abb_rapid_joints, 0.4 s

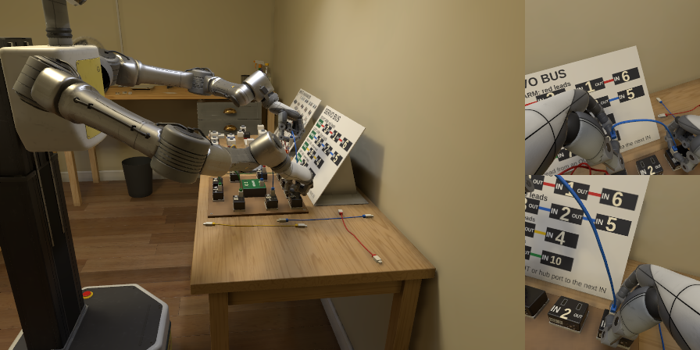R joints 61 43 -79 93 34 -46 97, 740 -75 808, 2 40 -92, 100 -8 -2, 0, tips 18 40 122, 19 63 123, 7 49 68, -11 46 60. L joints 68 45 -67 101 48 -61 88, 742 55 949, 1 -38 -93, -100 -6 2, 0, tips 18 -38 122, 19 -61 124, 7 -48 68, -11 -46 60. Torso joints 679. Base. Camera 488 -1171 1285, 12 93 -35, 99 -12 1
T_ROB_R: MoveAbsJ [61.0,42.8,-78.7,92.9,34.0,-45.6,96.6], vmax, fine, tool0;
T_ROB_R: g_MoveTo 0.1;
T_ROB_R: Set_thumb [17.9,39.7,121.8];
T_ROB_R: Set_index [18.7,63.4,123.0];
T_ROB_R: Set_middle [6.9,48.6,67.5];
T_ROB_R: Set_ring [-10.7,46.3,60.0];
T_ROB_L: MoveAbsJ [68.5,44.8,-67.3,100.8,47.5,-60.7,87.7], vmax, fine, tool0;
T_ROB_L: g_MoveTo 0.2;
T_ROB_L: Set_thumb [17.7,-38.5,121.6];
T_ROB_L: Set_index [19.5,-61.5,123.5];
T_ROB_L: Set_middle [7.2,-48.3,67.8];
T_ROB_L: Set_ring [-11.2,-46.4,60.2];
Set_torso [679.1];
Set_base [0.0,0.0,0.0];

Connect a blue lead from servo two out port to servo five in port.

T_ROB_R: MoveAbsJ [61.1,43.9,-78.5,94.0,34.6,-45.9,96.4], vmax, fine, tool0;
T_ROB_R: g_MoveTo 0.0;
T_ROB_R: Set_thumb [17.9,40.2,121.5];
T_ROB_R: Set_index [20.0,63.3,123.0];
T_ROB_R: Set_middle [7.0,48.0,67.8];
T_ROB_R: Set_ring [-10.7,45.5,60.6];
T_ROB_L: MoveAbsJ [68.4,44.9,-67.3,101.1,47.4,-60.8,87.9], vmax, fine, tool0;
T_ROB_L: g_MoveTo 0.0;
T_ROB_L: Set_thumb [19.7,-64.4,108.8];
T_ROB_L: Set_index [24.7,-37.5,108.3];
T_ROB_L: Set_middle [7.2,-47.8,68.3];
T_ROB_L: Set_ring [-11.2,-45.8,60.5];
Set_base [0.1,-0.1,0.0];
